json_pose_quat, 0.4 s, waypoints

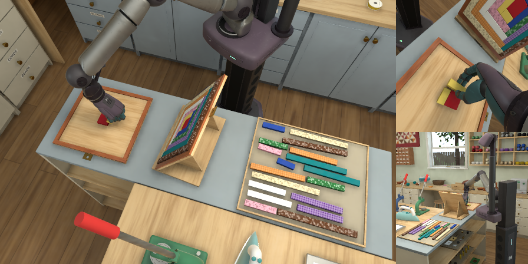R 633 -97 931, 15 -26 -95, -43 85 -30, 17, tips 15 30 125, 23 62 125, 6 62 125, -10 42 59, -21 40 54. Base. Camera 819 525 1894, -33 -31 -89, -70 72 1
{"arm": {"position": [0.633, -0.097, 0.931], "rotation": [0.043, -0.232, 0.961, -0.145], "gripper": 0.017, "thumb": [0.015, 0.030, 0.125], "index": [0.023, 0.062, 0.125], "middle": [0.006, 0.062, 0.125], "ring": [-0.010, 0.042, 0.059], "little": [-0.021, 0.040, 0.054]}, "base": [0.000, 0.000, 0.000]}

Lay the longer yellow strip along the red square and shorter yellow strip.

{"arm": {"position": [0.634, -0.095, 0.910], "rotation": [0.039, -0.245, 0.958, -0.143], "gripper": 0.001, "thumb": [0.015, 0.039, 0.123], "index": [0.024, 0.060, 0.125], "middle": [0.006, 0.057, 0.123]}}
